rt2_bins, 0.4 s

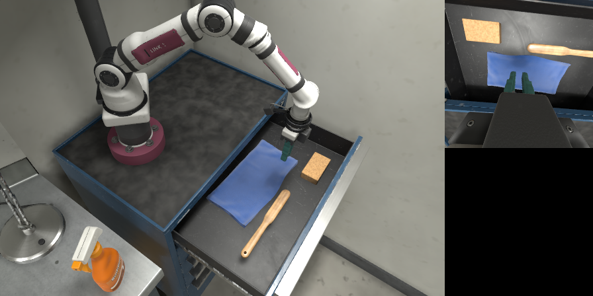R 440 -136 164, -2 4 -100, -71 -71 -1, 13. Camera 145 -693 920, 11 63 -77, 99 -17 1

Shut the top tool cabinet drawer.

0 114 103 137 122 123 128 255
